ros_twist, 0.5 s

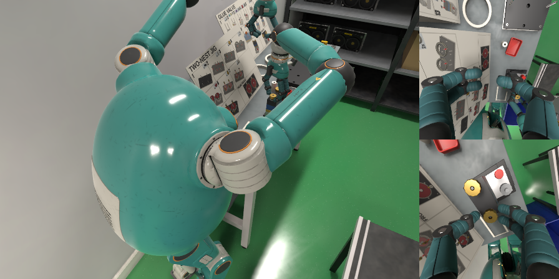R 476 72 985, -1 1 -100, -7 -100 -1, 32, tips 0 -25 145, 12 23 146, -12 24 146. L 587 263 1110, -2 0 -100, 37 -93 0, 22, tips 0 20 129, 12 -19 130, -12 -19 130. Base. Camera -222 -502 1619, 40 59 -70, 80 -60 -4

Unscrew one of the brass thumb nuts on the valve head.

right_twist: {linear: {x: 0.000, y: 0.000, z: 0.000}, angular: {x: 0.00, y: 0.00, z: 0.05}}
right_gripper: {position: 0.020}
right_thumb: {thumb_x: 0.000, thumb_y: 0.013, thumb_z: 0.000}
right_index: {index_x: 0.000, index_y: -0.014, index_z: 0.000}
right_middle: {middle_x: 0.000, middle_y: -0.014, middle_z: 0.000}
left_twist: {linear: {x: 0.000, y: 0.000, z: 0.000}, angular: {x: 0.00, y: 0.00, z: 0.00}}
left_gripper: {position: 0.022}
left_thumb: {thumb_x: 0.000, thumb_y: 0.000, thumb_z: 0.000}
left_index: {index_x: 0.000, index_y: 0.000, index_z: 0.000}
left_middle: {middle_x: 0.000, middle_y: 0.000, middle_z: 0.000}
cmd_vel: {linear: {x: 0.000, y: 0.000}, angular: {z: 0.000}}
